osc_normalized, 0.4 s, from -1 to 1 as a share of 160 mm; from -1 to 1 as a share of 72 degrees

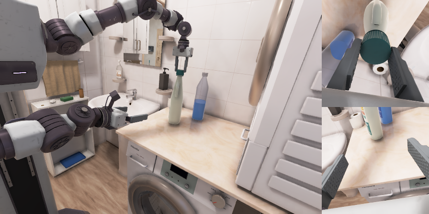R 336 332 1088, -2 98 -21, 100 2 0, 104. L 311 741 1227, 0 1 -100, -99 -16 0, 44. Camera 735 -65 1332, -52 77 -35, 81 58 7

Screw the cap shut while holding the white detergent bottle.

[0.001, -0.002, 0.000, 0.000, 0.000, 0.000, -1.00, -0.005, 0.003, -0.037, -0.001, 0.002, 0.003, 0.42]
